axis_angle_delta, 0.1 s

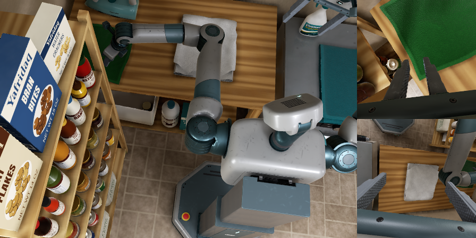R 439 -45 1455, 0 31 -95, 0 95 31, 128. L 466 670 993, 2 37 -93, 89 -44 -15, 30. Camera -327 325 2403, 37 0 -93, 12 -99 5

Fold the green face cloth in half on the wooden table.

right position: 0.0 0.0 0.0
left position: 1.2 7.5 0.0; rotation: -0.05 -1.00 0.00 4.0
